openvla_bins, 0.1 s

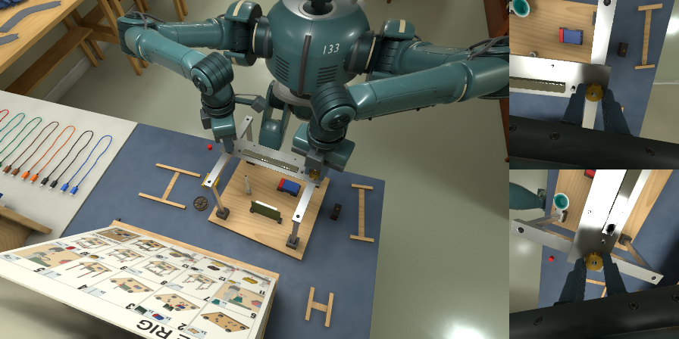R -66 -69 681, 6 51 86, 17 84 -51, 24. L 139 5 624, 6 51 86, 86 41 -31, 24. Base. Camera 805, -6 -51 -86

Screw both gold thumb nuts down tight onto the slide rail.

128 128 128 129 136 142 0 128 128 128 128 128 128 1 128 128 128
